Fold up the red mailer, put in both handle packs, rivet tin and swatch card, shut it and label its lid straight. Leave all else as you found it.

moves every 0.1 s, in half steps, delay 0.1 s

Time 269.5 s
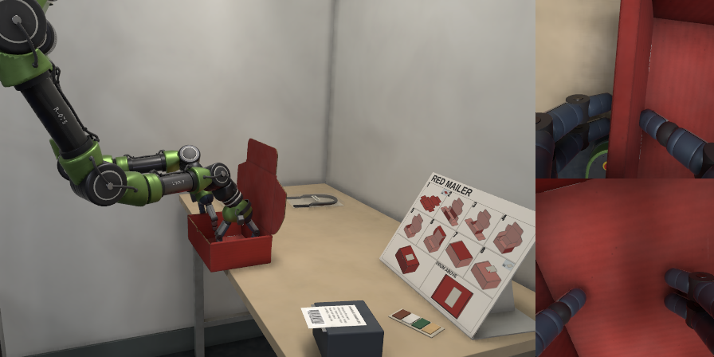C514 R475636572500600500404499472066t500458645i512541646m488541646e399569506 L453631606526596506540495408019t500520642i512483645m488483645e351576588

L499498503492502496500t500488496m500516495
L499498503492502496500t500485496i500515495
L499498503493502498500t500484494i500516494m500516494
Rt500497501 L499498503492502496500t500482494i500516494m500516494
L499498503492504496500t500481492i500517493m500517493
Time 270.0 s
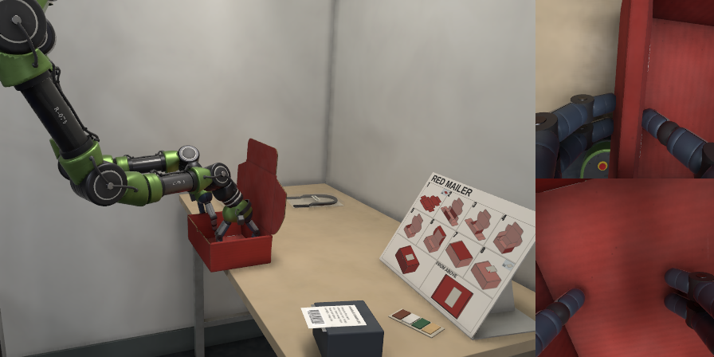C514 R475636572499600500404499472067t500457645i512541646m488541646e399569506 L453630607528596500538489408018t500521644i512486645m488486645e351576589

Ri500498501 L499500503492502496500
L499500504493502498500t500479492i500517493m500517493
Rm500501501 L499498504493502498500
L497498505492502496500t500477490i500518492m500518492
Rt500497500
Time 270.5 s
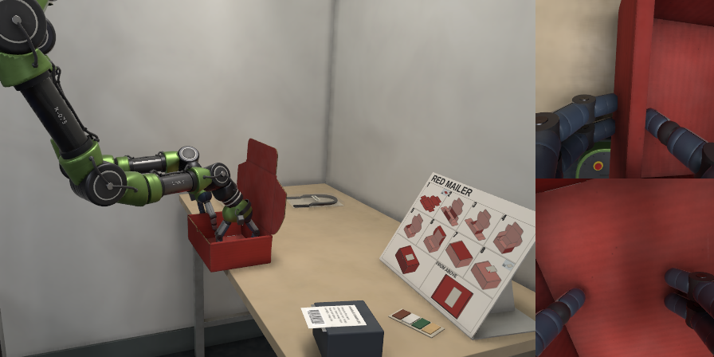C514 R475636572500600500404500472067t500457646i512541647m488541647e399569506 L453630607530595495536484408017t500522644i512487645m488487645e352575589

Lt500475489i500518492m500518492
Rt500498500 Lt500474488
hold
Lt500473487i500519491m500519491
hold
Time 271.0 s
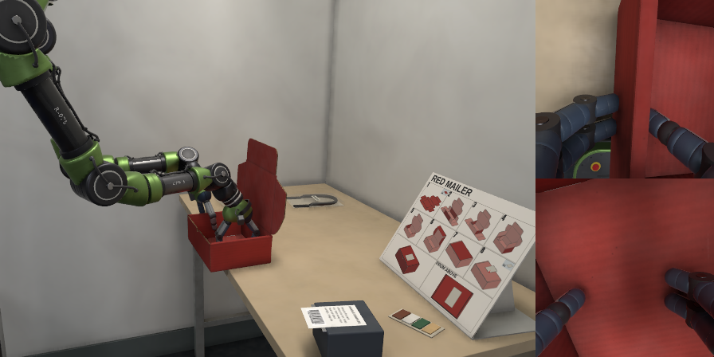C514 R475636572499600500404499472067t500457645i512542647m488541647e399569506 L452630607531595493536482408016t500521644i512488645m488488645e351575590

Lt500472487i500520491m500521491
Ri500497500 Lt500474488i500521490m500521490
hold
Lt500481491i500521489m500522489
hold
